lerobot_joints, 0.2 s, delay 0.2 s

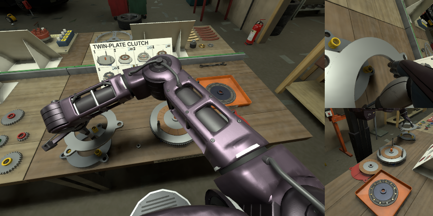R joints 91 -10 -102 90 62 -82 74, 419 183 986, -7 -28 -96, 87 45 -19, 81, tips 21 -2 106, 14 114 88, -1 117 97, -15 109 95, -32 103 71. Torso joints 724. Base. Head -13 52. Camera 126 -17 1438, 60 -14 -79, -23 -97 0
{"j1.pos": 91.1, "j2.pos": -10.4, "j3.pos": -102.2, "j4.pos": 90.5, "j5.pos": 62.4, "j6.pos": -81.5, "j7.pos": 73.7, "grip.pos": 100, "thumb_x.pos": 21.4, "thumb_y.pos": -2.0, "thumb_z.pos": 105.6, "index_x.pos": 14.5, "index_y.pos": 114.5, "index_z.pos": 87.9, "middle_x.pos": -1.3, "middle_y.pos": 117.2, "middle_z.pos": 97.5, "ring_x.pos": -14.5, "ring_y.pos": 108.7, "ring_z.pos": 94.9, "little_x.pos": -32.1, "little_y.pos": 103.3, "little_z.pos": 71.3, "t1.pos": 723.5, "forward.pos": 0.0, "left.pos": 0.0, "turn_left.pos": 0.0, "pan.pos": -13.2, "tilt.pos": 52.0}

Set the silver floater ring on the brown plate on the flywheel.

{"j1.pos": 95.7, "j2.pos": -5.3, "j3.pos": -103.0, "j4.pos": 97.5, "j5.pos": 65.4, "j6.pos": -81.8, "j7.pos": 77.4, "grip.pos": 100, "thumb_x.pos": 23.8, "thumb_y.pos": -31.3, "thumb_z.pos": 91.1, "index_x.pos": 17.4, "index_y.pos": 121.2, "index_z.pos": 80.6, "middle_x.pos": -3.6, "middle_y.pos": 125.0, "middle_z.pos": 89.8, "ring_x.pos": -18.8, "ring_y.pos": 114.6, "ring_z.pos": 89.4, "little_x.pos": -32.1, "little_y.pos": 103.3, "little_z.pos": 71.3, "t1.pos": 718.2, "forward.pos": 0.0, "left.pos": -0.1, "turn_left.pos": 0.0, "pan.pos": -13.2, "tilt.pos": 52.0}
